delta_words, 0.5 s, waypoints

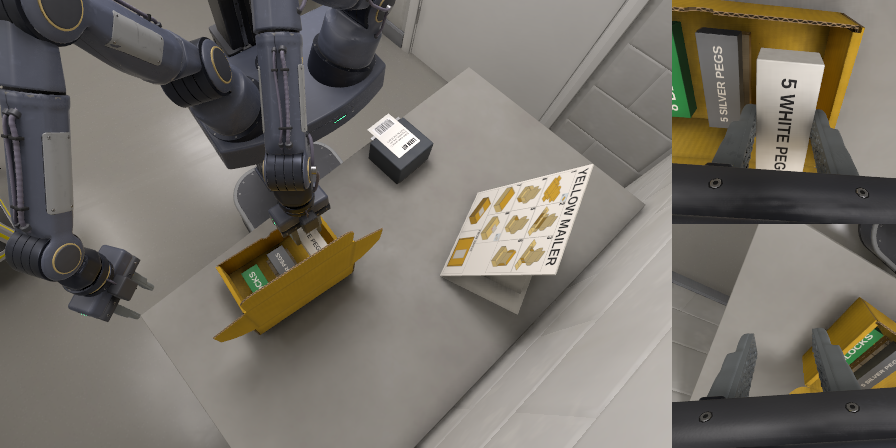R -361 758 170, 15 99 -7, 29 2 96, 44. L -64 835 332, 8 99 -11, 82 0 57, 41. Base. Camera 964, 0 92 39, 100 0 0

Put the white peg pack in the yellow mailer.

R right 0 L right 6 down 49 near 8 tipaway 0 close 5 B500500500
